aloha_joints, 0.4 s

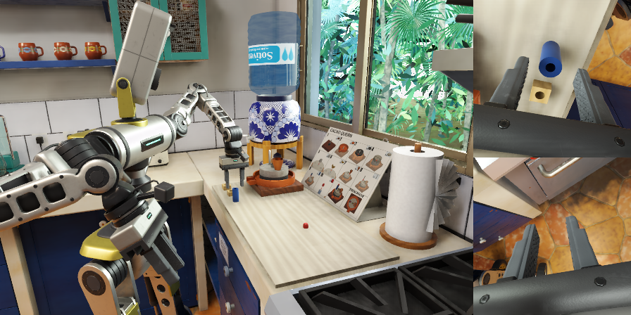R joints 132 104 -118 135 -97 77 19, 358 -353 196, 49 13 -87, 25 -97 0, 31. L joints 22 112 -45 140 -93 60 -16, 235 364 87, 0 0 -100, -82 -58 0, 50. Torso joints 487. Base. Camera 622 -776 531, -30 92 -27, 95 30 -4
[0.380, 1.962, -0.792, 2.449, -1.625, 1.051, -0.285, 0.45, 2.296, 1.815, -2.053, 2.354, -1.695, 1.348, 0.326, 0.28, 0.487, 0.000, 0.000, 0.000]

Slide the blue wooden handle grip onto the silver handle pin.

[0.333, 1.904, -0.831, 2.425, -1.726, 1.022, -0.246, 0.38, 2.296, 1.815, -2.053, 2.354, -1.695, 1.348, 0.326, 0.28, 0.487, 0.000, 0.000, 0.000]
